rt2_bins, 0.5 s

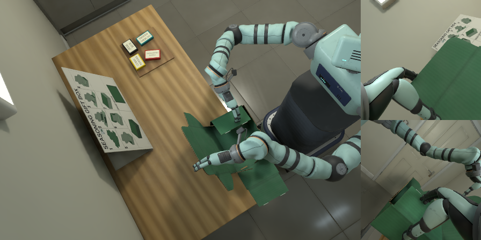R 536 -128 976, 3 30 -95, 12 95 30, 75, tips 13 -4 105, 18 83 106, 3 83 105. L 761 26 1117, 43 -10 -90, -87 21 -44, 81, tips 13 11 103, 18 -89 104, 3 -89 105. Base. Camera 869 200 2190, -10 -33 -94, -86 51 -9

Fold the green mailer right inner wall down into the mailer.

0 128 128 128 128 128 128 21 128 128 128 128 128 128 128 128 128 65 135 150 127 118 113 0 128 128 128 128 128 128 128 128 128 128 128 128
